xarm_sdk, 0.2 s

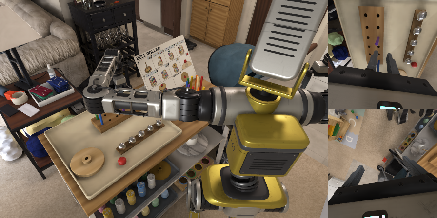R 298 -358 294, 0 0 -100, 0 100 0, 110. L 361 526 189, 0 -1 -100, -85 -53 0, 25. Base. Camera -483 281 858, 74 2 -67, 3 -100 0
right.set_servo_cartesian([297.6, -358.3, 294.0, 180.0, 0.0, -180.0])
right.set_gripper_position(850)
left.set_servo_cartesian([361.4, 525.8, 189.4, 180.0, -0.4, -57.9])
left.set_gripper_position(192)
base.move(0.0, 0.0, 0.0)

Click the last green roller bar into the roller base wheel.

right.set_servo_cartesian([297.7, -358.4, 293.9, 180.0, 0.0, -180.0])
left.set_servo_cartesian([349.7, 574.4, 188.3, 180.3, 0.1, -56.9])
base.move(-0.1, 0.0, 0.0)
